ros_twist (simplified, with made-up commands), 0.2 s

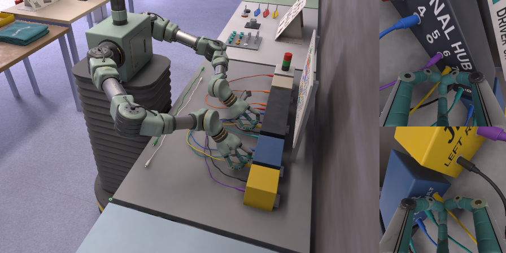R 666 -297 40, 66 4 -75, -75 -5 -66, 2, tips 0 -6 128, 9 6 132, -9 5 132. L 664 -49 43, 76 0 -65, 65 0 76, 2, tips 0 5 130, 9 -6 133, -9 -5 133. Base. Camera 733 -1167 896, -25 74 -62, 95 32 1

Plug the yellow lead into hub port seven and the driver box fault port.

right_twist: {linear: {x: -0.018, y: 0.001, z: -0.001}, angular: {x: 0.00, y: 0.00, z: 0.00}}
right_gripper: {position: 0.000}
right_thumb: {thumb_x: 0.000, thumb_y: 0.000, thumb_z: 0.000}
right_index: {index_x: 0.000, index_y: 0.000, index_z: 0.000}
right_middle: {middle_x: 0.000, middle_y: 0.000, middle_z: 0.000}
left_twist: {linear: {x: -0.018, y: -0.001, z: -0.002}, angular: {x: 0.00, y: 0.00, z: 0.00}}
left_gripper: {position: 0.000}
left_thumb: {thumb_x: 0.000, thumb_y: 0.000, thumb_z: 0.000}
left_index: {index_x: 0.000, index_y: 0.000, index_z: 0.000}
left_middle: {middle_x: 0.000, middle_y: 0.000, middle_z: 0.000}
cmd_vel: {linear: {x: 0.003, y: 0.000}, angular: {z: 0.00}}
